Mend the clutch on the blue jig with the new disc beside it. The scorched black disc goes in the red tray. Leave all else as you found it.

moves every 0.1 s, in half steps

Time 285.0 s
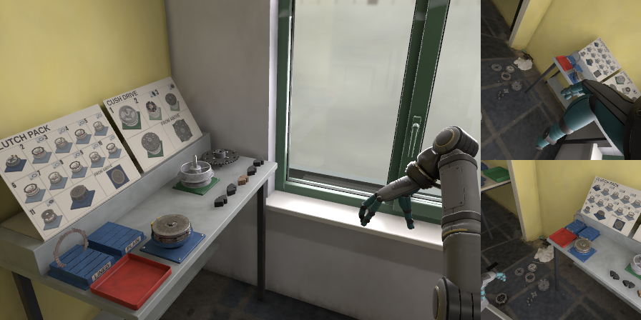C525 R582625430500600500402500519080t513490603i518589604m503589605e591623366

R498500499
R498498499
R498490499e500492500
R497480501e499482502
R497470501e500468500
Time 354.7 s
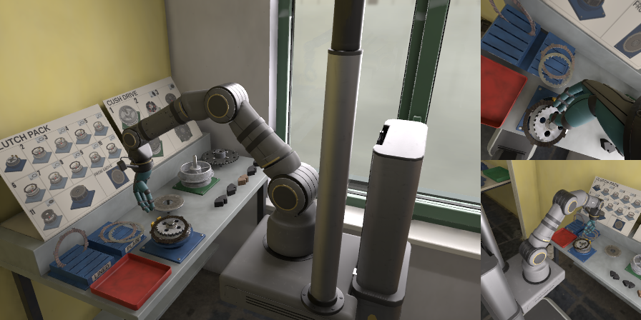C525 R433653493549576457443565550012t513527604i520551605m506552605e493568476

R508498458501412498500
R508500458499412496500
R508502458498412493500
R511504457500412489500
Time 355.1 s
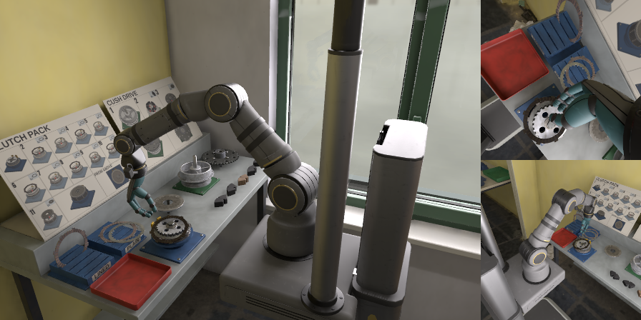C525 R435653487566574487428567516012t513527604i520551605m506552605e493568475

R511508457501412485500
R511510457501414484500
R513512458504414482500
R513514458507414481500
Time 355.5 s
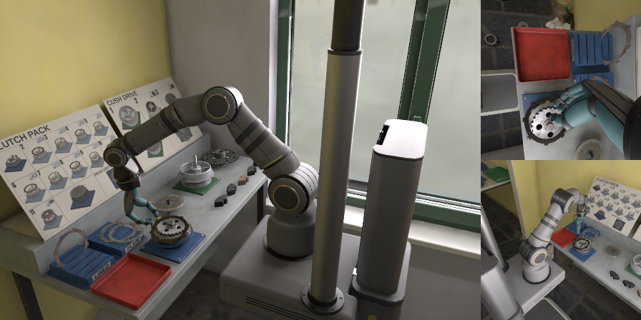C525 R437654481570568523435574482012t513527604i520551605m506552605e491568472

R515518457508414482500
R515522457513414481500
R517528457517416483500
R516532459520416484500
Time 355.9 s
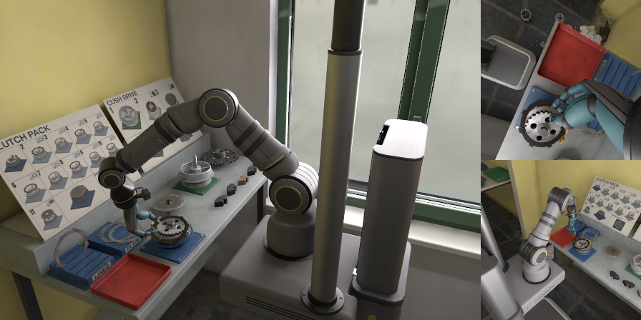C525 R439658475556558559457582461012t513527604i520551605m506552605e489568467

R518536460522416484500
R519538462522418484500
R519540469522426486500
R516542478518440490500
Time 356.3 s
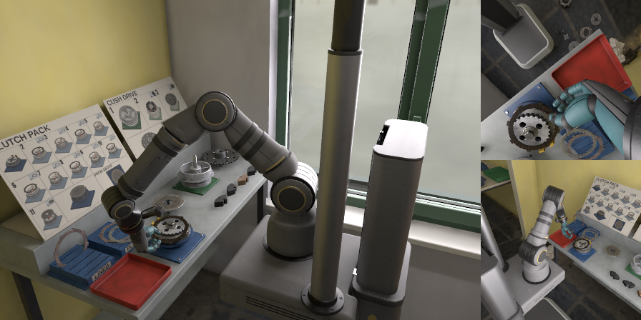C525 R441664470527544585484590459012t513527604i520551605m506552605e487568460

R513542494511460493500
R509540505
R505528510
R501516509
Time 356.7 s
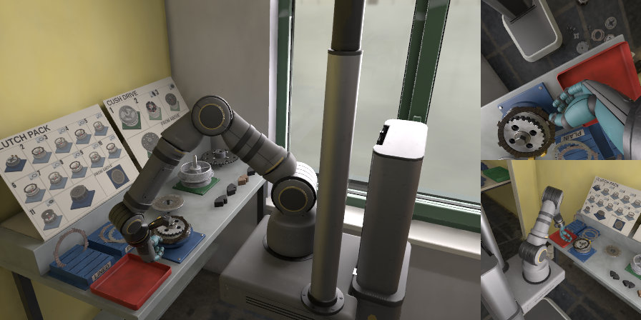C525 R442670471517541590491591460012t513527604i520551605m506552605e485570458

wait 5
R501500503
hold
hold
R505508510498498499500
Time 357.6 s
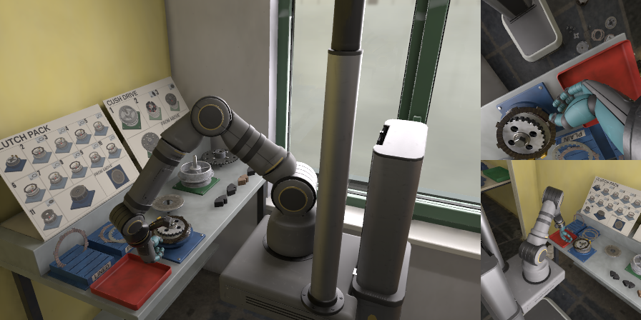C525 R442670471517541590491591460012t513527604i520551605m506552605e485570458

R507518517
R507520522503498497500
R505514521512500496500
R504504518521500495500
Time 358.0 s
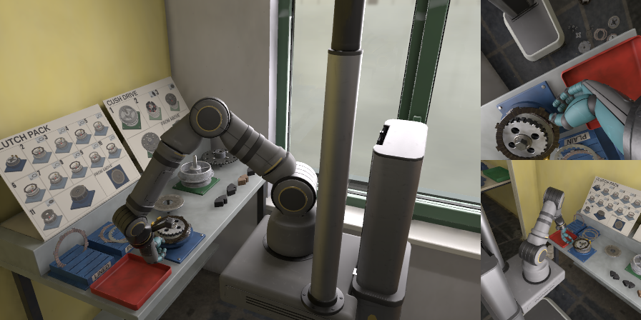C525 R443673474517539590492592461012t513527604i520551605m506552605e484572459

R502498518529500495500
R502492518532500494500
R503492516532500494500
R502494511523500495500
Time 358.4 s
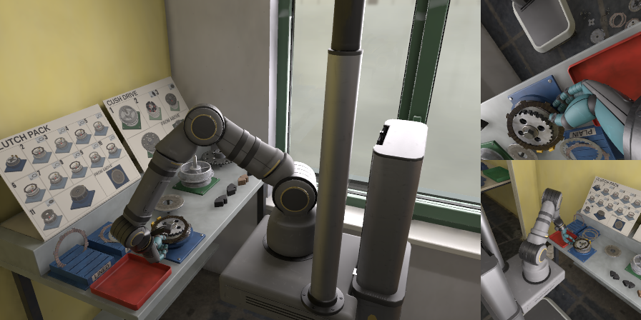C525 R444672477518523596495597477012t513527604i520551605m506552605e481575455

R502496507
hold
hold
hold
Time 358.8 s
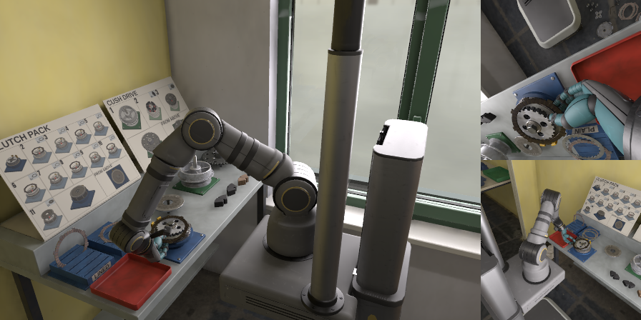C525 R444671477518518597496598483012t513527604i520551605m506552605e480576454

Rt500502500i500498500m500497500
Rt500504500i500496500m500495500
Rt500504500i500496500
Rt500504500i500496500m500495500
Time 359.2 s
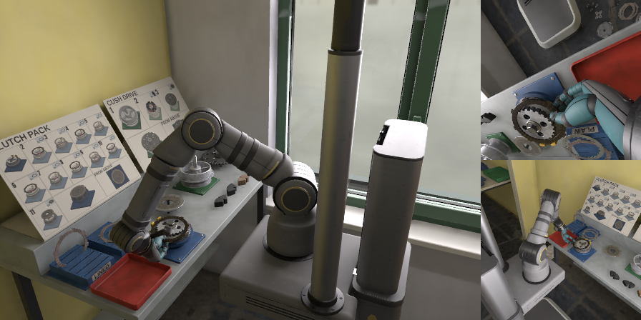C525 R444671477518518597496598483004t513530604i520548605m506547605e480576454

Rt500504500i500496500m500495500
Rt500504500i500495500m500495500
Rt499500500m500499500
R501494503t500504498i499499499m499498498
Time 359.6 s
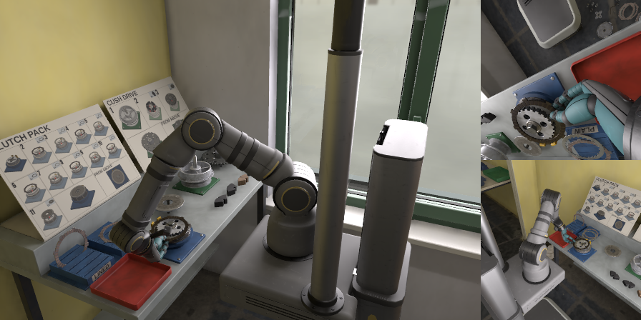C525 R444671477518518597496598483001t513531605i520544606m506545606e480576454

R502486501t501509496i499498498m499496497
R503474499504500499500i499499499
R503464497510500497500i499498499
R502454494517500495500t501507498i499497499
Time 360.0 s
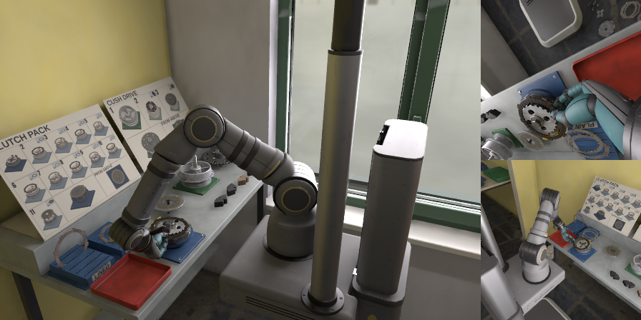C525 R444667477518515597497599486000t513533604i519545605m505544605e481574453

R502450494521500495500
R502462494518500498500t500507498
hold
R502492501
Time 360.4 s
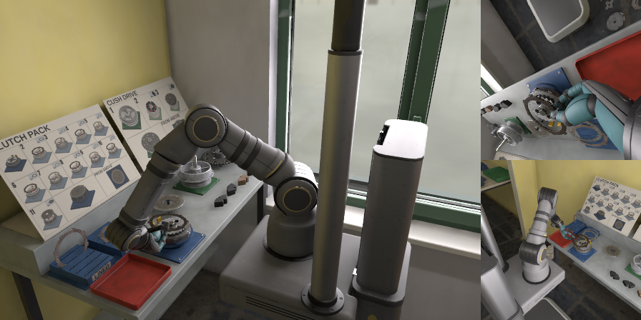C525 R444661476518506598499600494000t513532604i519545605m505544605e482573451

hold
hold
hold
R496500488500494500500
R490500473498484499500e499500496
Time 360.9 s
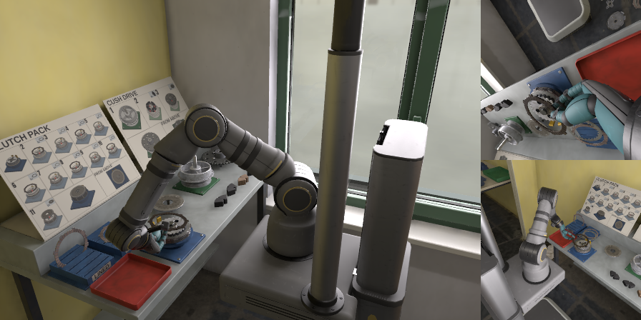C525 R444661476518505598499600495000t513532604i519545605m505544605e482573450

R481498451498472499500
R476498435498464499500
R471498424498458499500
R471498420496456499500
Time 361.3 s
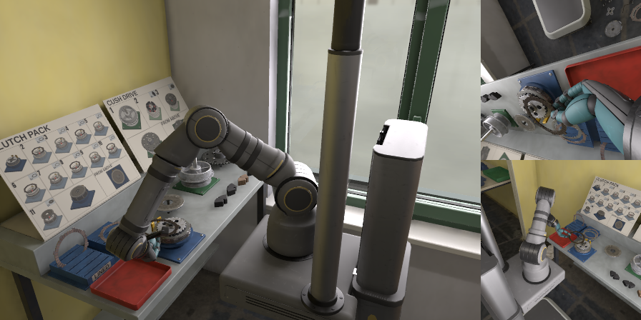C525 R440661466500506600500600494000t513532604i519545605m505544605e482573447

R470498422496456499500m500498499
R472500422496456501500
R472508429494462500500
R474518434490468499500
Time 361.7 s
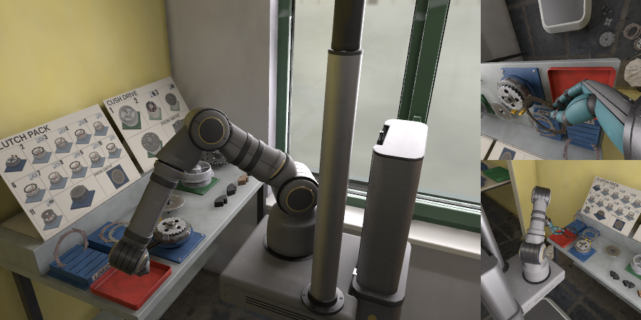C525 R435661453475509597502600492000t513532604i519545605m506544605e483572442

R477532443484478497500
R480544455481486493500
R483552464477492492500
R486554474474496491500
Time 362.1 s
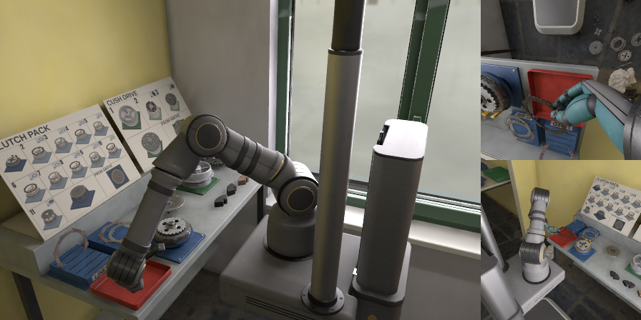C525 R431668444466519592507598483000t513533604i519545605m506544605e481576441

R492548487474498491500
R496538494475500491500
R498524499481500493500
hold
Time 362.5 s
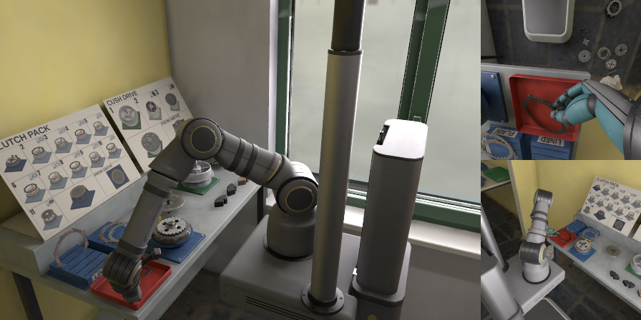C525 R429675442467533589511595470000t513533604i519545605m506544605e479578443

hold
hold
hold
R501500504492500497500t500504499i500499500m500499500
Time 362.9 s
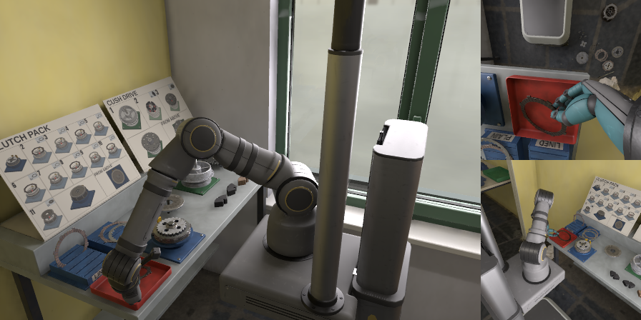C525 R429676442467535588512594467000t513533604i519545605m506544605e479578444

R500500506485500495500t500499500i500499500m500499500
R499500508472500490500i500501500m500501500
R499500510464500487500t500498500i500502500m500502500
R496502511457500485500t500498500i500503500m500503500
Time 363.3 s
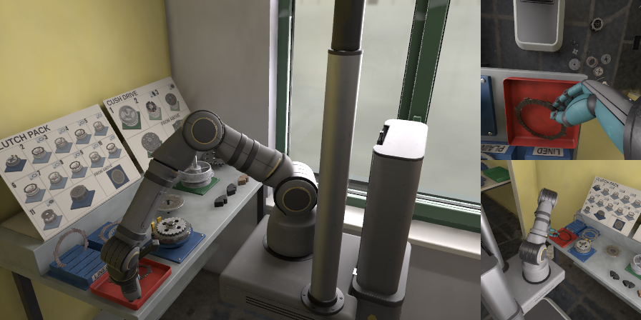C525 R429677443470550581517587454003t513531604i520546605m506546605e480576449

R498504512455500484500t500497500i500503500m500503500
R496506511453500484500t500498500i500503500m500503500
R497508509455500484500
R497512508455500484500
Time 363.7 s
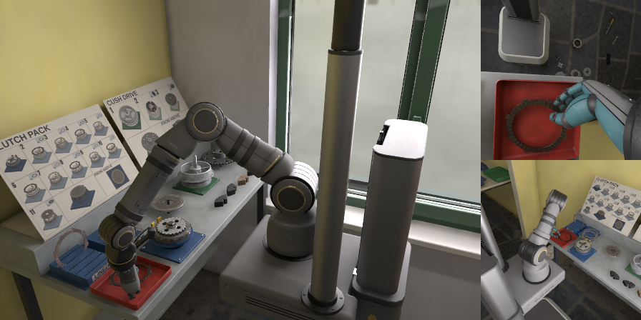C525 R429679443476571566525570433008t513528604i520550605m506550605e481576461

R498514506457500485500
R500510500462500487500
R504504495472500490500
R506488489485500495500
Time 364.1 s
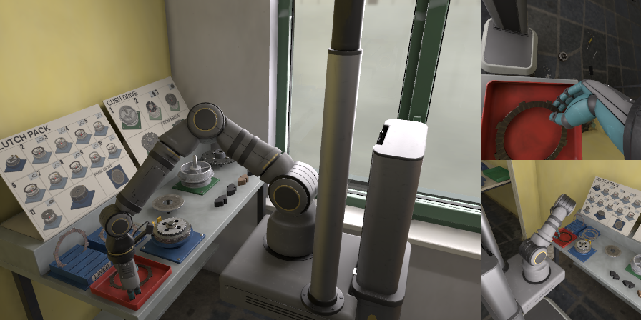C525 R429681442481585550529553421009t513528604i520550605m506550605e481580471

R505472487496500499500
R505452487506500502500
R503442491511500504500i500501500m500501500
R504454495511500504500t500499500m500502500
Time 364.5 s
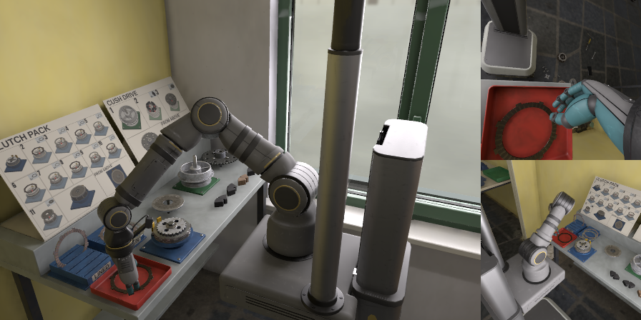C525 R430674441480583552529556422009t513528604i520550605m506550605e483576471

hold
R502490501i500501500
hold
hold
hold
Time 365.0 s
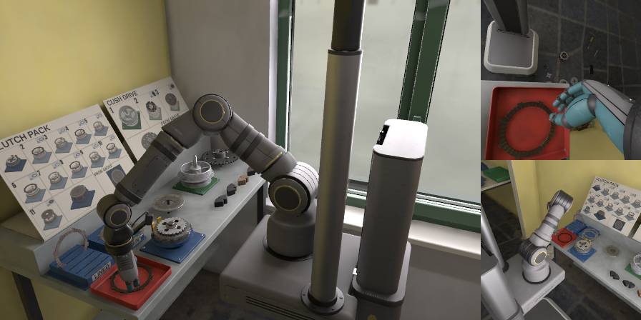C525 R430672440480582554528557423011t513528604i520551605m506552605e484574469

R499482502
R499464504498502499500
R490446511491514501500e521486520
R479438522480532502500
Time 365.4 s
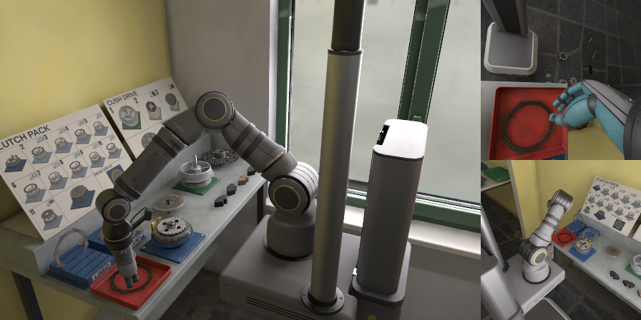C525 R430667441481582553527557422011t513528604i520551605m506552605e486572470

R466436537470550502500
R456440548461564501500
R452444553457572502500
R449446556455576501500
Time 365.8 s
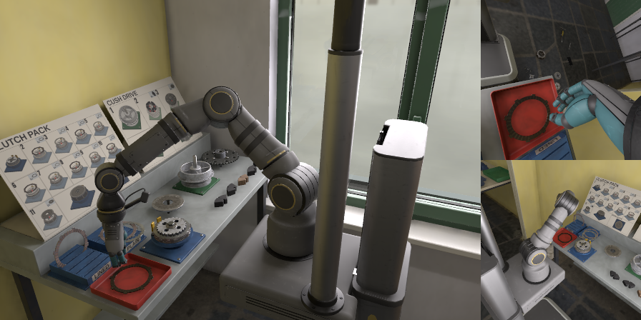C525 R424657447495591540499540408011t513528604i520551605m506552605e490572478

R451448557454576503500
R451448557454576503500
R451450557454576503500
R452454558454576503500
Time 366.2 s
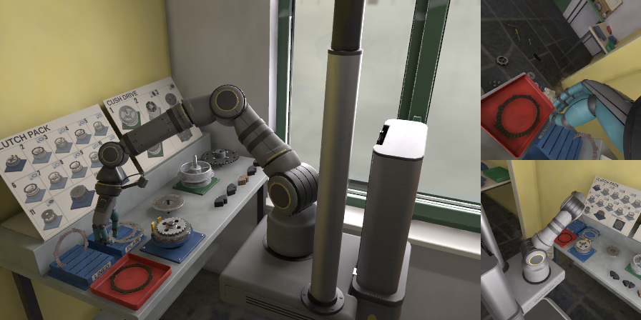C525 R416649455506599515458516411011t513528604i520552605m506552605e494573485

R452460558454576503500
R454468558454576503500
R455480556454574503500
R455492556454574503500
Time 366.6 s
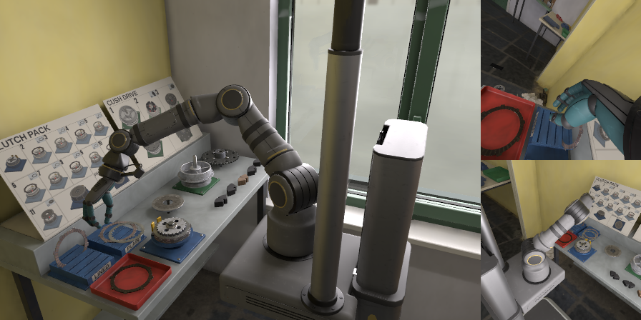C525 R408643463505599486423495436011t513528604i520552605m506552605e498575491

R455502556454576503500
R457510557454576503500
R457516555455576501500
R460518554455576501500
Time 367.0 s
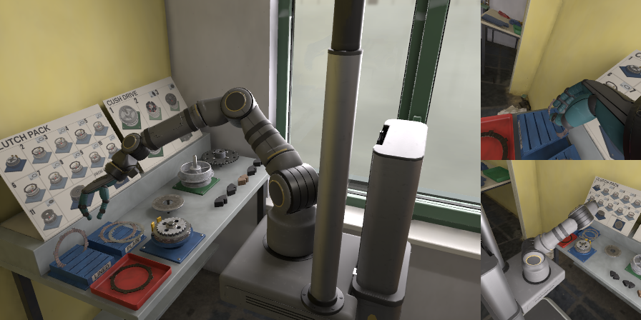C525 R400644471492592461404482477011t513528604i520552605m506552605e501579497

R458520553456576504500
R461520552456576504500
R459520549456574504500
R463522546459570503500
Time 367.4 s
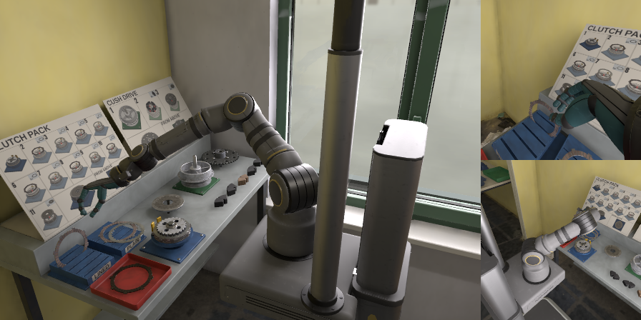C525 R393647479471579447405482524011t513528604i520552605m506552605e503583501

R467528533466558501500
R476536521476544502500
R485540507487526502500
R490540499
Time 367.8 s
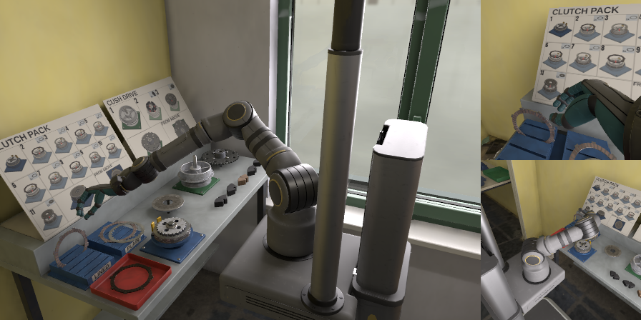C525 R387652484455570445416487552011t513528604i520552605m506552605e502590504

R495530496
hold
hold
R500502500
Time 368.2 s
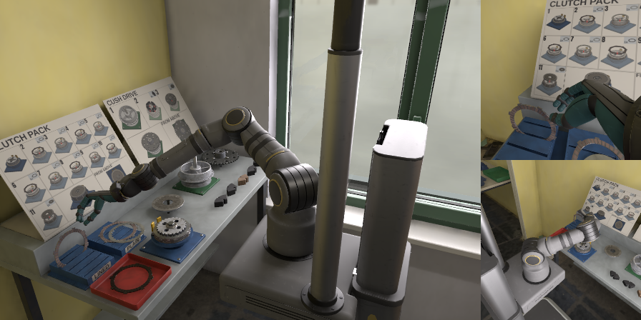C525 R387656483454570445417487554011t513528604i520552605m506552605e501594505

hold
R500500500
hold
hold
R495508496496498494500
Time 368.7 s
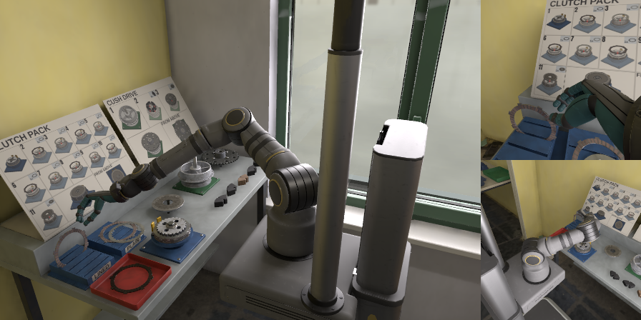C525 R387656483454570445417487554011t513528604i520552605m506552605e501594505

R492514493493498491500
R489516490
R493514491
R495512490
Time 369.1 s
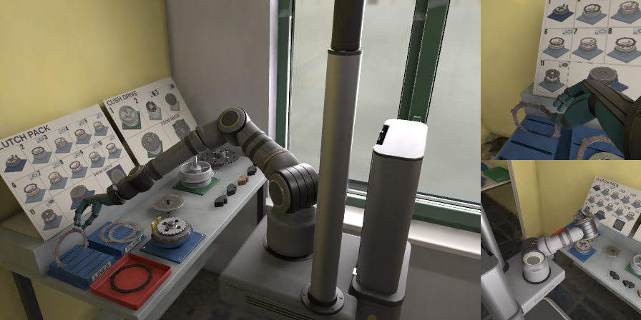C525 R385659481457570442416492553011t513528604i520552605m506552605e498594503

R496514488
R496512486
R496512488
hold
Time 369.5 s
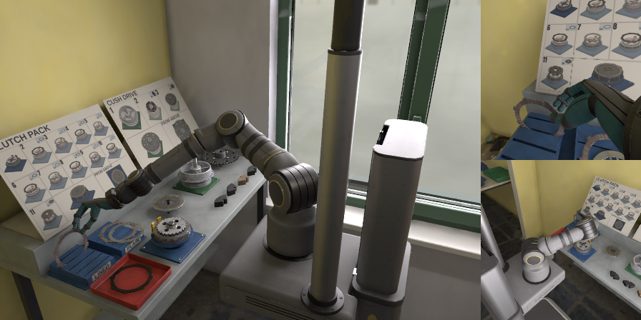C525 R385661479457570443416492553011t513528604i520552605m506552605e497596503

R499504496
hold
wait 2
Rt500504500i500495500m500495500
hold
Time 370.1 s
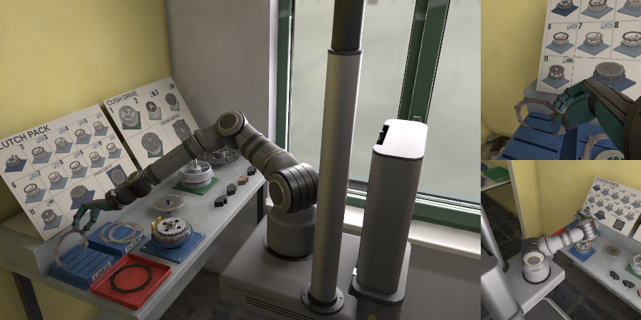C525 R385661479457570443416492553010t513528604i520551605m506551605e496596503

Rt500504500i500495500m500494500
Rt500504500i500495500m500494500
Rt500504500i500495500
Rt500501499i500499499m499499499
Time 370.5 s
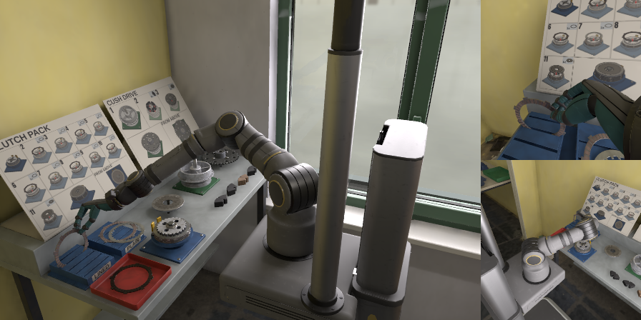C525 R385661479457570443416492553000t513532605i520545606m506545606e496596503

Rt501505498i499498499m499498498
Rt501508496i499498498m499496497
R500494500t501508497
R500486500i500497499
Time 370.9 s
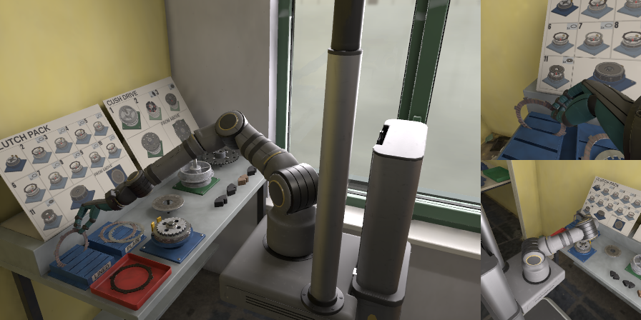C525 R384661479457570443416492553000t513533604i520545605m505544605e496596503

R500476500
R502466501
R502456501i499497499
R502450501
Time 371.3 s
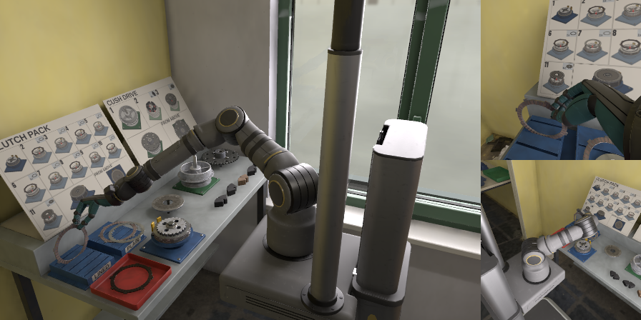C525 R385657479457570443416492553000t513533604i520544605m505544605e497592502

R499454502
hold
R500486500
hold
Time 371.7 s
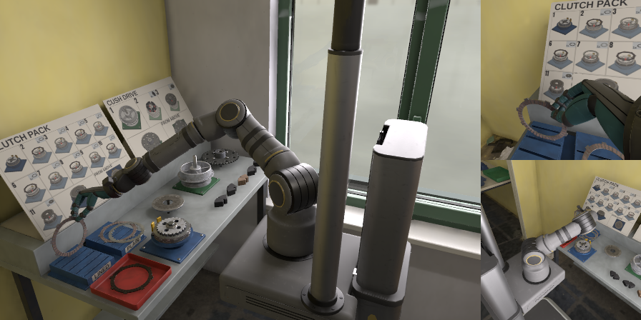C525 R384651479457570443416492553000t513533604i520545605m505544605e497587499

hold
hold
R509498503492502497500
R518498508486506493500
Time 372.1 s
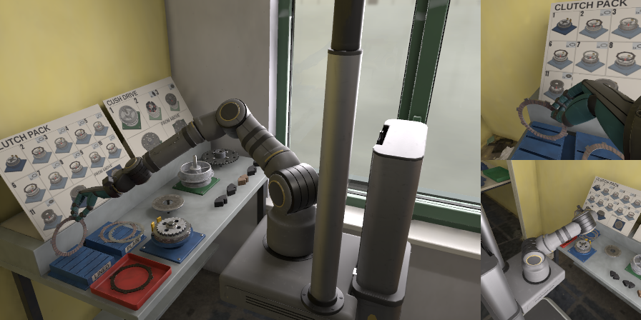C525 R385651479457569442416493554000t513533604i520545605m505544605e498587499

R533498514477512488500
R545496518470516483500
R552496522466518482500
R554494521464518481500
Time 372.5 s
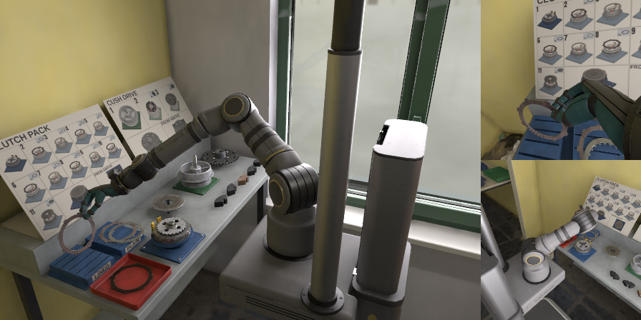C525 R391650481458563435420508560000t513533604i520545605m505544605e501582499

R556496522464518481500
R554496521462518481500
R554498521462520481500
R554498521462520481500
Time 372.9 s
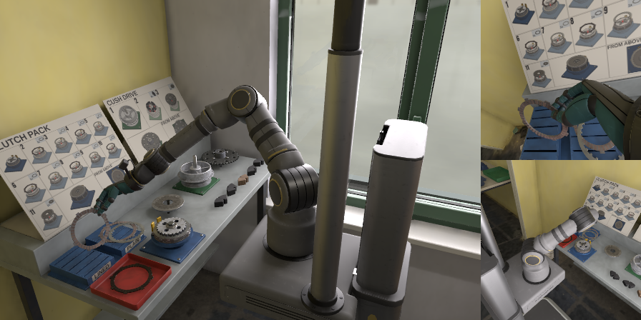C525 R400649484457554428429530564000t513533604i520545605m505544605e506576498

R555496519462520481500
R557496520462518481500
R556496522462518481500t500507498i499496498m500497499
R556498522462518481500
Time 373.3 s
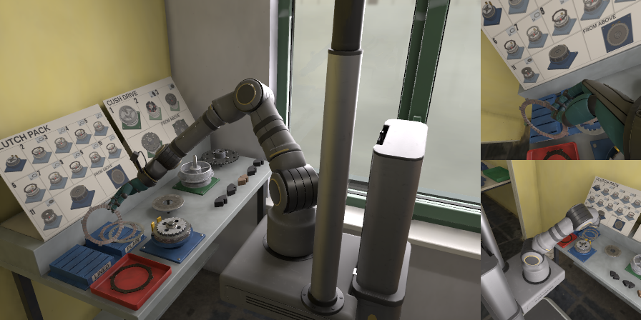C525 R409648487453542422441551563000t513533604i520544605m505544605e510571496

R559502520462518481500
R559504520462518481500
R560506521462518481500
R560508523462520481500
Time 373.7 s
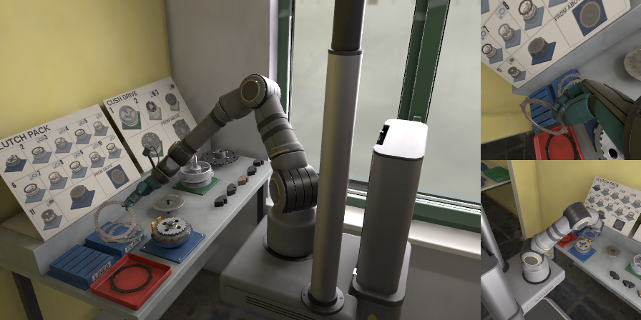C525 R419649491449531420454569556000t512532604i520544605m506544605e514568494

R562510522464518481500
R564514524464518481500
R564514522462518481500
R564514522462520481500
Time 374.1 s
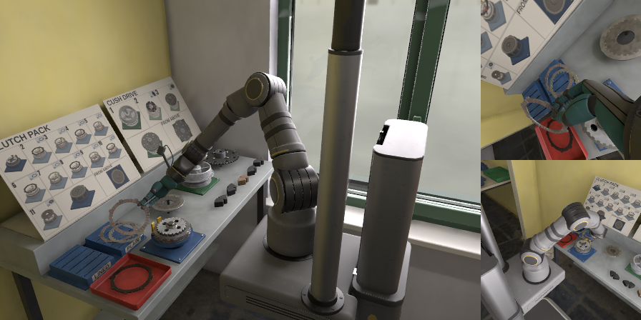C525 R429650495443520420468584544000t512532604i520544605m506544605e518567494

R564514522462518481500
R564514522462518481500
R564514522462518481500
R564514522462518481500
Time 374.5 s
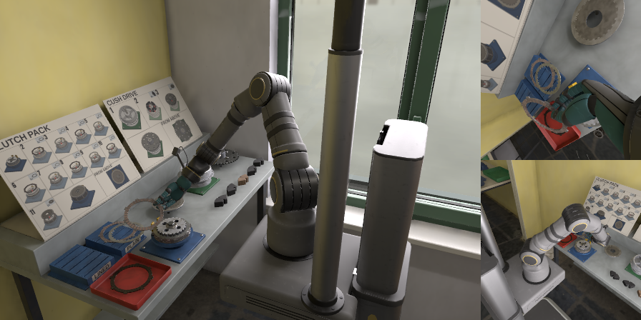C525 R439652498436510424482595527000t512532604i520544605m506544605e520567495

R562514522462518481500
R563516520465518479500
R566522519473516476500
R565530514484512473500
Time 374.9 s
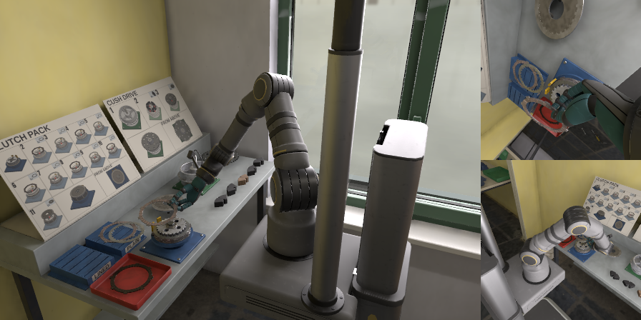C525 R450655502429503430496600509000t512532604i520544605m506544605e523567496

R549530511500508470500
R530528504515504469500
R512522502523500470500
R502518501524500473500
